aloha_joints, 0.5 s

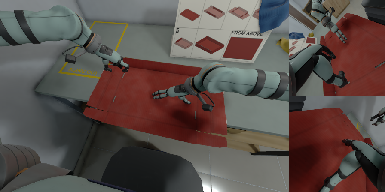R joints 81 57 -77 119 96 -52 4, 421 -39 786, 0 -1 -100, 3 100 -1, 81, tips 13 -32 89, 22 118 85, 4 125 90. L joints 101 87 -90 116 141 -55 -35, 464 201 888, 0 1 -100, -10 99 1, 27, tips 13 -12 91, 13 -67 91, 3 -36 52. Torso joints 148. Base. Head 12 48. Camera 198 17 1237, 44 14 -89, 20 -98 -5
[1.760, 1.524, -1.568, 2.028, 2.465, -0.966, -0.602, 0.33, 0.013, -0.012, 0.091, 0.013, -0.067, 0.091, 0.003, -0.036, 0.052, 1.421, 0.994, -1.336, 2.084, 1.678, -0.905, 0.064, 1.00, 0.013, -0.032, 0.089, 0.022, 0.118, 0.085, 0.004, 0.125, 0.090, 0.148, 0.000, 0.000, 0.000, 0.207, 0.838]

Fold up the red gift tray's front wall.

[1.754, 1.507, -1.553, 2.111, 2.507, -1.110, -0.802, 0.33, 0.013, -0.012, 0.091, 0.013, -0.067, 0.091, 0.003, -0.036, 0.052, 1.417, 0.991, -1.338, 2.080, 1.677, -0.904, 0.060, 1.00, 0.012, -0.031, 0.089, 0.022, 0.118, 0.085, 0.003, 0.124, 0.089, 0.149, 0.000, 0.000, 0.000, 0.204, 0.838]
